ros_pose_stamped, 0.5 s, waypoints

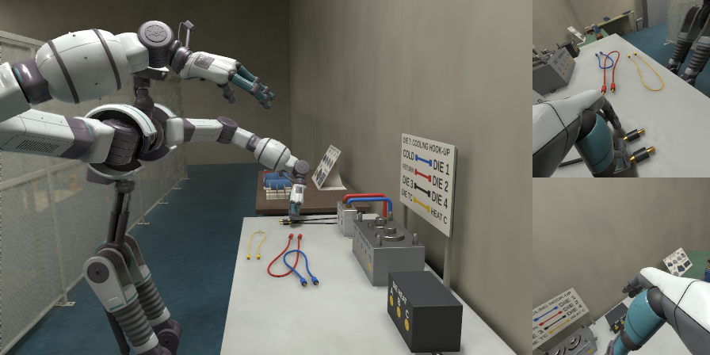R 460 -448 624, 56 50 -66, 67 -75 0, 119, tips 21 -14 152, 30 130 154, 6 130 155. L 612 474 37, -21 10 -97, -5 99 12, 9, tips 24 -37 133, 26 -79 135, 9 -54 93. Base. Camera 503 -1480 619, 0 98 -19, 100 0 -3
right_pose: {position: {x: 0.4596, y: -0.4482, z: 0.6236}, orientation: {x: -0.851, y: -0.324, z: -0.387, w: 0.148}}
right_gripper: {position: 0.1190}
right_thumb: {thumb_x: 0.0213, thumb_y: -0.0136, thumb_z: 0.1519}
right_index: {index_x: 0.0299, index_y: 0.1296, index_z: 0.1536}
right_middle: {middle_x: 0.0057, middle_y: 0.1302, middle_z: 0.1545}
left_pose: {position: {x: 0.6122, y: 0.4741, z: 0.0374}, orientation: {x: 0.034, y: -0.992, z: -0.056, w: 0.104}}
left_gripper: {position: 0.0090}
left_thumb: {thumb_x: 0.0240, thumb_y: -0.0373, thumb_z: 0.1331}
left_index: {index_x: 0.0260, index_y: -0.0792, index_z: 0.1354}
left_middle: {middle_x: 0.0086, middle_y: -0.0542, middle_z: 0.0926}
base: {forward: 0.0000, left: 0.0000, turn_left: 0.000}

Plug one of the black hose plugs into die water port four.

right_pose: {position: {x: 0.4602, y: -0.4482, z: 0.6233}, orientation: {x: -0.851, y: -0.324, z: -0.386, w: 0.148}}
right_thumb: {thumb_x: 0.0212, thumb_y: -0.0135, thumb_z: 0.1519}
left_pose: {position: {x: 0.6103, y: 0.4737, z: 0.0017}, orientation: {x: 0.033, y: -0.992, z: -0.056, w: 0.104}}
left_gripper: {position: 0.0093}
left_thumb: {thumb_x: 0.0238, thumb_y: -0.0368, thumb_z: 0.1332}
left_index: {index_x: 0.0256, index_y: -0.0798, index_z: 0.1355}
left_middle: {middle_x: 0.0090, middle_y: -0.0544, middle_z: 0.0921}
base: {forward: -0.0001, left: 0.0001, turn_left: 0.000}
